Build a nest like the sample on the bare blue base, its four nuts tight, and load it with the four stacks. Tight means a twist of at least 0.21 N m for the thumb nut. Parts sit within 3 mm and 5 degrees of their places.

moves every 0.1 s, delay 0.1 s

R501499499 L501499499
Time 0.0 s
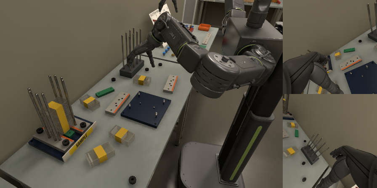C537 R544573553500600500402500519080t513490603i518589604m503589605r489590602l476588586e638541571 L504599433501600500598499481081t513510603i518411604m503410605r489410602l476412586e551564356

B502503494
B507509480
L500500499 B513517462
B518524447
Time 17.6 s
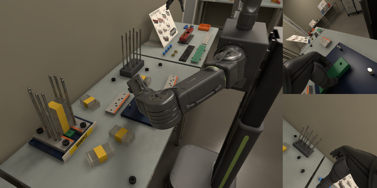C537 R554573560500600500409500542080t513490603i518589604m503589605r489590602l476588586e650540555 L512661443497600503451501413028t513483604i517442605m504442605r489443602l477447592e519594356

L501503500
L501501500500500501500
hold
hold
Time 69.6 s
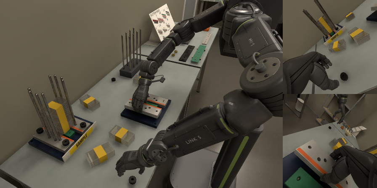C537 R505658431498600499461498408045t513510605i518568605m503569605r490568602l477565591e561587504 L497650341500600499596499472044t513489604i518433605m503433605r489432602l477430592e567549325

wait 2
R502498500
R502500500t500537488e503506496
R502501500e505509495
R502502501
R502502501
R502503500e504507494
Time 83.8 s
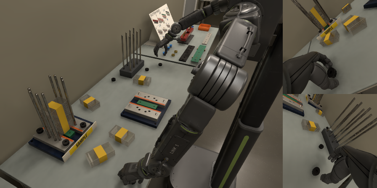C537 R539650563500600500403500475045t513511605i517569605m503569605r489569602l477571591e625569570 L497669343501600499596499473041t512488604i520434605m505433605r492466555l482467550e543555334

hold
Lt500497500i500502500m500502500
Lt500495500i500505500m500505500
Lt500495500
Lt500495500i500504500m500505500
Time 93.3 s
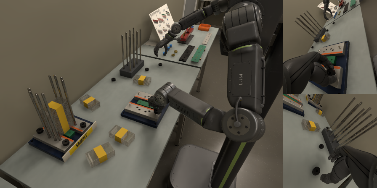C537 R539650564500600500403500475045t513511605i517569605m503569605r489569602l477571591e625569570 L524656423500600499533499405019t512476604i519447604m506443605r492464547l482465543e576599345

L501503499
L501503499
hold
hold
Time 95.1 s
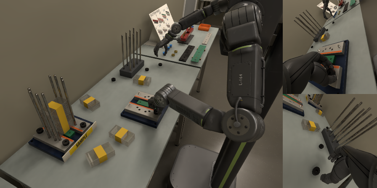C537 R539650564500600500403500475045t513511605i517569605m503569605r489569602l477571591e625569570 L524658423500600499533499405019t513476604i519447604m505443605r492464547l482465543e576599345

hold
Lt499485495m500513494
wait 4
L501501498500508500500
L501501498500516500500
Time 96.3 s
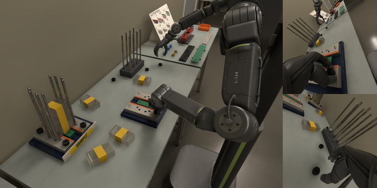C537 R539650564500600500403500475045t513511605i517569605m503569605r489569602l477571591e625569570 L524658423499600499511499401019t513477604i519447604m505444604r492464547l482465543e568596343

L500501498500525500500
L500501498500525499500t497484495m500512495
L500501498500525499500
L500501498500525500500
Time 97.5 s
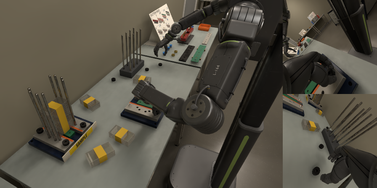C537 R539650564500600500403500475045t513511605i517569605m503569605r489569602l477571591e625569570 L523658422499600500430499429019t512477604i519447604m505443604r492464547l482465543e546592350

L500500499500525500500e475491514
L500500499500525500500e475491515
L500500499500525500500e476491516
L500500499500525500500e476491517
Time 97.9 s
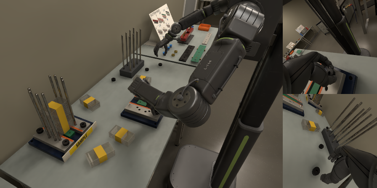C537 R539650564500600500403500475045t513511605i517569605m503569605r489569602l477571591e625569570 L523658422499600500412499452019t512477604i519447604m505443604r492464547l482465543e537589354

L500500499500525500500e477491517
L500500499500525500500e476489518
L500500500500525500500e475486520
L500500499500525500500e475483521
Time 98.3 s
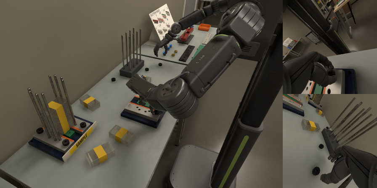C537 R539650564500600500403500475045t513511605i517569605m503569605r489569602l477571591e625569570 L522658421499600501402499480019t512477604i519447604m505444604r492464547l482465543e529585359

L500500499500525500500e475482522
L500500499499525500500e477483523
L500500500499525500500e478484524
L500500500499524500500e480485524
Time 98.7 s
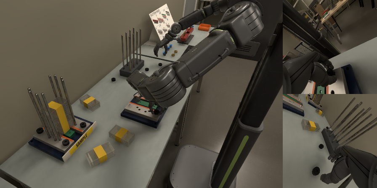C537 R539650564500600500403500475045t513511605i517569605m503569605r489569602l477571591e625569570 L522658422499600501401499510019t512477604i519447604m505444604r492464547l482465543e521579366

L500500500500524500500e482485524
L500500500500525500500e484486524
L501500500500525500500e485485525
L501500500500525500500e485485527
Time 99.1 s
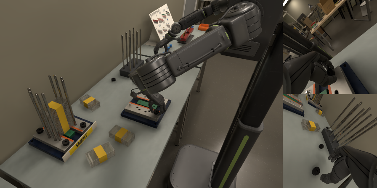C537 R539650564500600500403500475045t513511605i517569605m503569605r489569602l477571591e625569570 L521658422499600501408499539019t512477604i519447604m505444604r492464547l482465543e515574374

L501500500500525500500e486483528
L501500500500525500500e487483529
L500500500500524500500e488482531
L500500500499524500500e489483532
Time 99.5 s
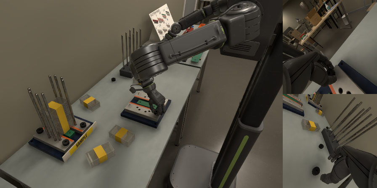C537 R539650564500600500403500475045t513511605i517569605m503569605r489569602l477571591e625569570 L521658422499600501423499564019t512477604i519447604m505444604r492464547l482465543e510568382

L501500500500525500500e491485530
L501500500500524500500e493486529
L501500500500517500500e495490522
L501500499
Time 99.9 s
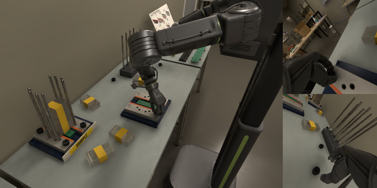C537 R539650564500600500403500475045t513511605i517569605m503569605r489569602l477571591e625569570 L521658422500600501445499584019t512477604i519447604m505444604r492464547l482465543e506562392

hold
hold
hold
Lt499487497i500501500m500509498
Lt500496499m500503499
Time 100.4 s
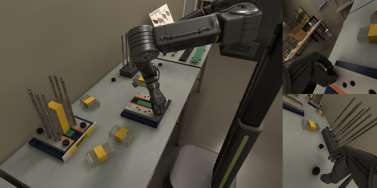C537 R539650564500600500403500475045t513511605i517569605m503569605r489569602l477571591e626569570 L521658422500600501452499587020t513478604i519447604m505443604r492464547l482465543e506560395

Lt500501500i500499500m500499500
Lt500501500i500498500
Lt499501500i500497500m500498500
Lt499502500i500497500m500497500
Lt500506499i500494500m500494500r500501501l500500501
Lt500509500i500491501m500493501r500500503l501502502
Lt500506500m500495501r500501504l500502504
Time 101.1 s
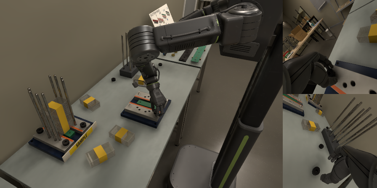C537 R539650564500600500403500475045t513511605i517569605m503569605r489569602l477571591e626569570 L521658422500600501452499587028t512481604i519443604m505439604r492464547l482465543e506560395

Li501495501r500501502l500501503
Lr500502503l500500502
Lr500501503l500500501
Li500499500r500501503l500500501
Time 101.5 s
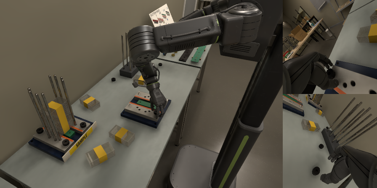C537 R539650564500600500403500475045t513511605i517569605m503569605r489569602l477571591e626569570 L521658422500600501452499587040t512487604i520435606m505435605r492466552l482467547e506560395

Ll500500501
L501500500500499500500r500500502l500500501
L503499501500494499500l500500501
L505499502500488499500l500500501
L505499502500479500500l501500502
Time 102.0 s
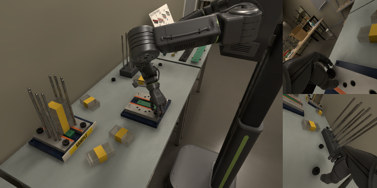C537 R539650564500600500403500475045t513511605i517569605m503569605r489569602l477571591e626569570 L521658423500600501450499587040t512488604i520434606m505435605r492466555l482467548e506561395

L503499500500471500500
L502500498500459500500
L501500498500448500500
L501500498500440500500e510503459
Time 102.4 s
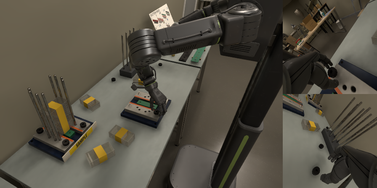C537 R539650564500600500403500475045t513511605i517569605m503569605r489569602l477571591e626569570 L522658423500600501425500566040t512488604i520434606m505435605r492466555l482467550e507562390

L500500498501436500500e513501455
L500500498501435500500e516499453
L500500498501435500500
L500499499501435500500
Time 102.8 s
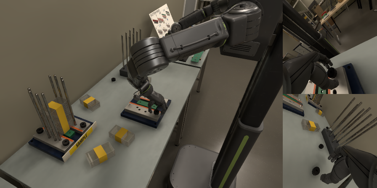C537 R539650564500600500403500475045t513511605i517569605m503569605r489569602l477571591e625569570 L522658423499600500400499499040t512488604i520434606m505435605r492466555l482467550e511562375

L501499499501435500500
L501499499501435500500
L501499499501438500500e525496462
L501499499501449500500e520498471
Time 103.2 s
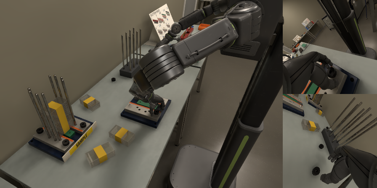C537 R539650564500600500403500475045t513511605i517569605m503569605r489569602l477571591e625569570 L522658423499600499429499430040t512488604i520434606m505435605r492466555l482467550e518561359

L501499499501461500500e514498481
L501499500501470501500e507496490
L501499500501474501500e505496494
L503499501501476500500e511505489
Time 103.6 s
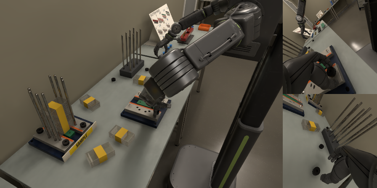C537 R539650563500600500403500475045t513511605i517569605m503569605r489569602l477571591e625569570 L522659422499600499475499403040t512488604i520434606m505435605r492466555l482467550e524560351

L504499502501479499500e518514484
L503499502501483500500e523519482
L502499502501486500500e528523482
L501500500501488501500e532526482
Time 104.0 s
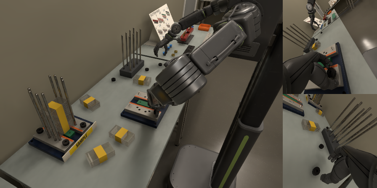C537 R539650564500600500403500475045t513511605i517569605m503569605r489569602l477571591e625569570 L523658423500600500502500400040t512488604i520434606m505435605r492466555l482467550e531565345

L500500499500489501500e537529482
L500500498500489501500e540531484
L500499499500488500500e543533487
L500500497500487500500e544533491
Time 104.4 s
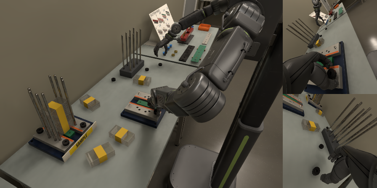C537 R539650564500600500403500475045t513511605i517569605m503569605r489569602l477571591e625569570 L523658423500600500514500401040t512488604i520434606m505435605r492466555l482467550e540573341

L499500497500487501500e544532494
L500500497500488501500e542530498
L500500498500487501500e543531502
L500500501500478501500e571551516
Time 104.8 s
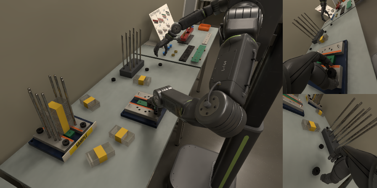C537 R539650564500600500403500475045t513511605i517569605m503569605r489569602l477571591e625569570 L523658423500600500530500405040t512488604i520434606m505435605r492466555l482467550e558586339

L500499501500466501500e605571542
L501499498499457501500e622575570
L502500495499457500500e609560586
L503501497498464500500e580539583
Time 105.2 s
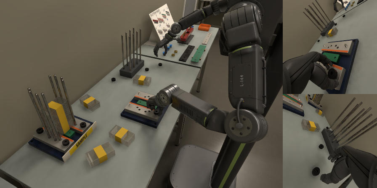C537 R539650563500600500403500475045t513511605i517569605m503569605r489569602l477571591e625569570 L522658423500600501558501419040t512487604i520434606m505435605r492466555l482467550e584603349

L502501500499478500500e546521558
hold
hold
hold
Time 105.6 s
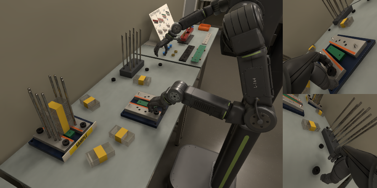C537 R539650564500600500403500475045t513511605i517569605m503569605r489569602l477571591e625569570 L523658422500600499581499441040t512487604i520434606m505435605r492466555l482467550e605613370

hold
L501499500500500500500
hold
hold
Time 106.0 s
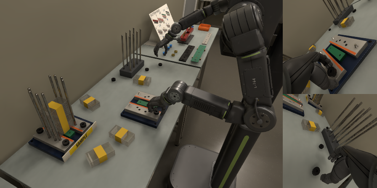C537 R539650564500600500403500475045t513511605i517569605m503569605r489569602l477571591e625569570 L523658422500600499581500441040t512487604i520434606m505435605r492466555l482467550e605613371

Lt501496500i500505500m500504500
Lt501495500i500506500m500505500
Li500506500m500505500
Lt500496500i500506500m500505500
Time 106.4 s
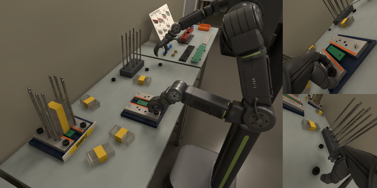C537 R539650564500600500403500475045t513511605i517569605m503569605r489569602l477571591e625569570 L523658422500600499581499441034t513485604i520438606m505438605r492466555l482467550e605613371

Lt500496500i500506500m500505500
Lt500496500i500506500m500505500
Lt500496500i500501499m500505500
Lt500496500m500500499
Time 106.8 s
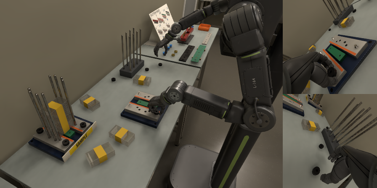C537 R539650564500600500403500475045t513511605i517569605m503569605r489569602l477571591e625569570 L523658423500600499581500441025t513480604i520443606m505443606r492466555l482467550e605613371

Lt500496499i499506499m500502499
Lt500491498i499510499m500506498r500500498l500500498
Lt501489497i499511498m500508498
Lt501488497m500508497r500500497
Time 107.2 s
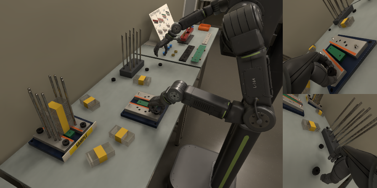C537 R539650564500600500403500475045t513511605i517569605m503569605r489569602l477571591e625569570 L523658423500600499581500441022t513478604i521444606m505444605r492466554l482467549e605613371

Lt502486496i498510497m500508497l501500498
Lt502484495i498511496m500509496r500500498
L501500498500503500500r500500498l500500498
L501500498500513500500t502484495r500500498l500500498e492499493
L501500498500526500500r500500498e483498486
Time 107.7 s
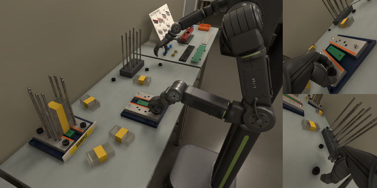C537 R539650564500600500403500475045t513511605i517569605m503569605r489569602l477571591e625569570 L523658423500600499580500440020t513478604i521445606m505444605r492466551l483467546e605613371

L501500498500542500500e463493469
L501500499500554500500r500499498l500499498
L501499499501562500500e422477448
L500499498501564499500e418475459
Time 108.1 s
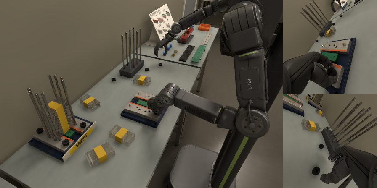C537 R539650564500600500403500475045t513511605i517569605m503569605r489569602l477571591e625569570 L523658423499600499541499409020t513478604i521446605m505445605r492466549l482466544e595611362

L501499498501565499500i498509498m500507498r500499499l500499499e417474474
L501498499501565499500e415470485
L501498498501565500500e414467495
L500498498500564500500e418468507
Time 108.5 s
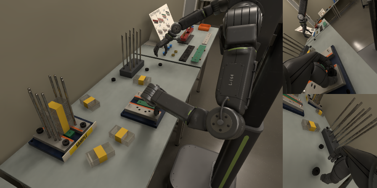C537 R539650563500600500403500475045t513511605i517569605m503569605r489569602l477571591e625569570 L522658423499600500466499406020t513480604i520447605m505446605r492465548l482465543e566603350

L500499498500564500500t501481494m500505498r499499499e427472519
L500499499500564499500e432473529
L500499499500563499500e432466535
L501499499500562499500t500482495e432458541
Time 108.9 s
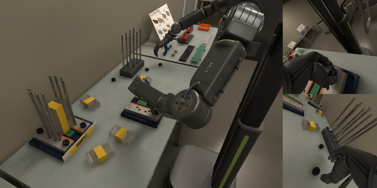C537 R539650564500600500403500475045t513511605i517569605m503569605r489569602l477571591e625569570 L522659423499600501410499456020t514479604i521447606m505447605r491464547l482465543e540592355

L501499499500562500500e436454547
L500499499499563500500e444455554
L500498499499564500500e454459559
L500498499499565500500e463461562
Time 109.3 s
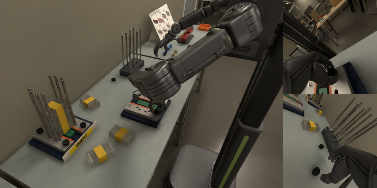C537 R539650563500600500403500475045t513511605i517569605m503569605r489569602l477571591e625569570 L522659423500600502404499528020t515479604i521446606m505447604r491464547l482465543e519578369

L500499500499565500500e470461566
L501499500499563500500t497482495m500504499e477460568
L500498499499553500500e485467559
L501498499500541500500e493479541
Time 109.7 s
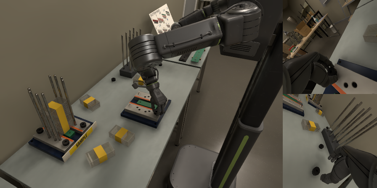C537 R539650564500600500403500475045t513511605i517569605m503569605r489569602l477571591e625569570 L522659423501600501449499586020t515478604i521446606m505446605r491464547l482465543e507565390

L501499499500524500500
L502499499500512500500
Lt499484495i498510496m500507497
hold
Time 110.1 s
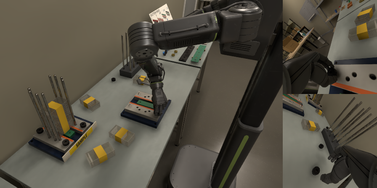C537 R539650564500600500403500475045t513511605i517569605m503569605r489569602l477571591e625569570 L522658423501600501475500597020t513478604i521446606m505445605r491464547l482465543e505559400

hold
Lt499488497i499507499m500504499
Lt500496499i500502500m500501500
Lt500501500i500499500m500499500
Lt500501500m500499500
Lt499502500i499498500m500498500
Lt499502500i500498500m500497500
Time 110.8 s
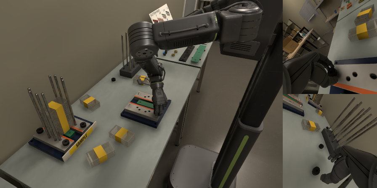C537 R539650564500600500403500475045t513511605i517569605m503569605r489569602l477571591e625569570 L523658423501600500476500597024t514481604i521444606m505444605r491464547l482465543e505559400

Lt499506500i500492500m500493500r500500501l500500501
Lt499506500i499491499m500492500r500500503l500501503
Lt500504500i499494500r500501503
Lt500501500r500502505l500501504
Lr500501503
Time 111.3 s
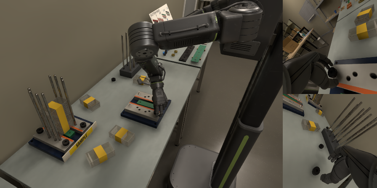C537 R539650564500600500403500475045t513511605i517569605m503569605r489569602l477571591e625569570 L523658423501600500476500597038t513486604i520436605m505436605r491465550l482466545e505559400

L500500499r500499503
L500500499500497500500r500500502l500500501
L500500499500488500500r500501502l500500501
L501500499500477500500r500501502
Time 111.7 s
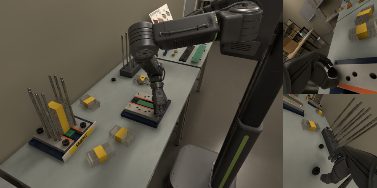C537 R539650564500600500403500475045t513511605i517569605m503569605r489569602l477571591e625569570 L523658423501600500475500597038t513486604i520435606m505435605r491465553l481466548e505559400

L501500499500461500500l501500501
L500500498500449500500l501501502
L500500498500441500500l501500501
L500500498500438500500l500500501
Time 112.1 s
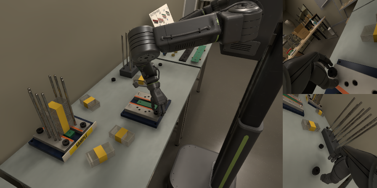C537 R539650564500600500403500475045t513511605i517569605m503569605r489569602l477571591e625569570 L523658423500600500440500580038t513486604i520435606m505435605r491466555l482467549e506561394

L500500499501438500500
L501499499501438500500e514507451
L500499498501438500500
L500499498500437500500
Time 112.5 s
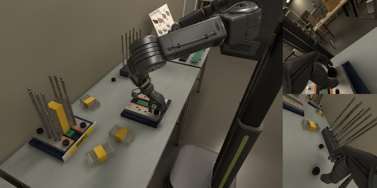C537 R539650564500600500403500475045t513511605i517569605m503569605r489569602l477571591e625569570 L522659423500600500402500519038t513486604i520435606m505435605r491466556l482467550e509563379

L500499498500437500500
L501499499501437500500
L501499499501438500500
L501499499501440500500
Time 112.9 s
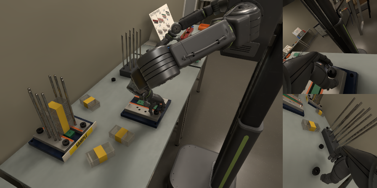C537 R539650564500600500403500475045t513511605i517569605m503569605r489569602l477571591e625569570 L522658423499600499415499447038t513486604i520435606m505435605r491466556l482467550e517563362

L501499499501451500500
L502499499501462500500
L501500499501470501500e507494490
L501500499500472501500e502492496
